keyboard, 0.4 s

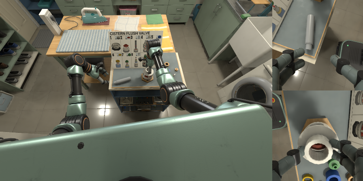R 98 675 504, -1 100 0, -3 0 100, 40, tips 0 -29 144, 12 28 146, -12 29 146. L -207 623 395, 44 88 15, 32 0 -95, 46, tips 0 32 146, 12 -32 147, -12 -31 147. Base. Camera 1659, 0 90 43, 100 0 0

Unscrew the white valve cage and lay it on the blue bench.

R> d2 r1 q47 l1 x15 L> x1
